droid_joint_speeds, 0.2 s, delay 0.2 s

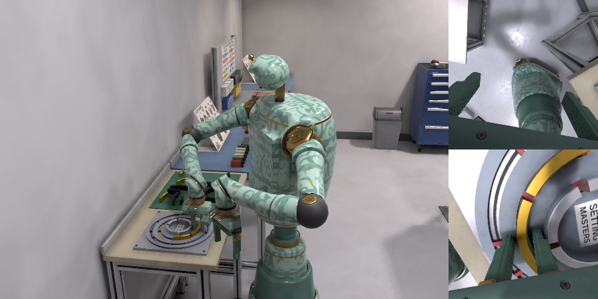R joints 74 22 -109 101 89 -82 51, 361 -72 884, 0 0 -100, 86 -51 0, 25. L joints 56 69 -65 129 108 -109 108, 337 297 1023, 0 0 -100, 27 -96 0, 110. Torso joints 435. Base. Camera 634 1437 1804, -24 -91 -35, -96 26 -3

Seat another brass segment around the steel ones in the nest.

[0.15, 0.24, 0.00, 0.33, 0.09, -0.08, 0.06, 0.77, 0.00, -0.01, 0.00, 0.00, 0.00, -0.01, 0.01, 0.00, 0.000, 0.000, 0.000, 0.00]
